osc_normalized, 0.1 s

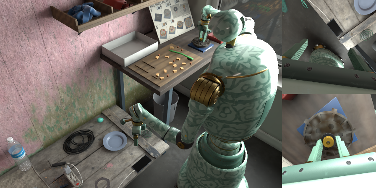R 477 -576 885, 0 0 -100, -87 50 -1, 36. L 422 292 630, 0 0 -100, 47 -88 0, 110. Base. Camera -139 991 1746, 46 -60 -66, -80 -61 0

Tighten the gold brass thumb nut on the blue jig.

[-0.001, 0.003, -0.002, 0.000, 0.000, 0.160, 0.23, 0.000, 0.000, 0.000, 0.000, 0.000, 0.000, -1.00, 0.000, 0.000, 0.000]
